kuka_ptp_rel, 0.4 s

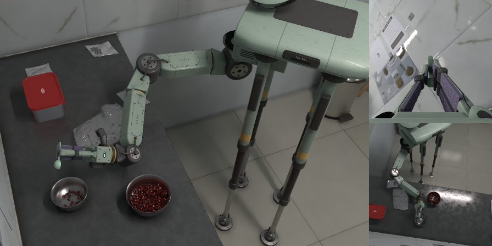R joints -31 96 -106 81 -31 -76 -17, 565 710 228, 56 63 53, 79 -20 -59, 8. Torso joints 581. Camera -44 1352 1325, 22 -62 -75, -93 -38 4

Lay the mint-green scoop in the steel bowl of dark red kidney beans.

PTP_REL {A1 1.94, A2 -0.42, A3 1.22, A4 4.72, A5 13.16, A6 4.06, A7 -6.89}
GRIP(6.2)
